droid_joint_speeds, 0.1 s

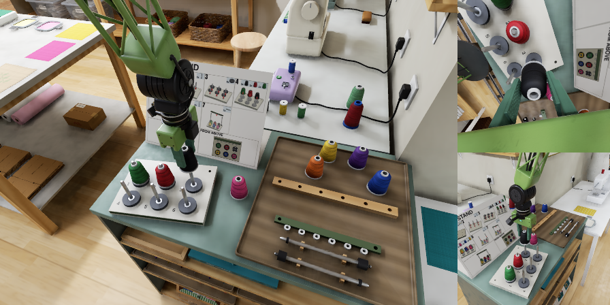R joints -6 48 111 1 21 -90, 808 81 150, 0 0 -100, 100 9 0, 45. Torso joints 855. Camera 435 -260 683, 60 34 -73, 44 -90 -6

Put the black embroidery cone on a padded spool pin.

[0.01, 0.02, -0.01, 0.00, -0.01, -0.01, 0.65, 0.000]
